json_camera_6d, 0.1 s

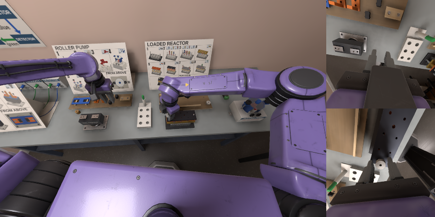R 28 34 589, 0 52 85, 53 72 -44, 38. L -274 -45 564, 0 52 85, 100 -6 4, 25. Base. Head 5 59. Camera 620, 0 -52 -85
{"right": {"position": [0.028, 0.034, 0.589], "rotation": [0.845, -0.455, 0.281, 0.534, 0.720, -0.443], "gripper": 0.038}, "left": {"position": [-0.274, -0.045, 0.564], "rotation": [-0.067, -0.850, 0.522, 0.998, -0.056, 0.036], "gripper": 0.025}, "base": [0.000, 0.000, 0.000], "head": [0.088, 1.023]}

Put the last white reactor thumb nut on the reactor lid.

{"right": {"position": [0.032, 0.022, 0.574], "rotation": [0.821, -0.486, 0.299, 0.571, 0.699, -0.431], "gripper": 0.035}, "left": {"position": [-0.274, -0.045, 0.564], "rotation": [-0.067, -0.850, 0.522, 0.998, -0.056, 0.036], "gripper": 0.025}, "base": [0.000, 0.000, 0.000], "head": [0.087, 1.022]}
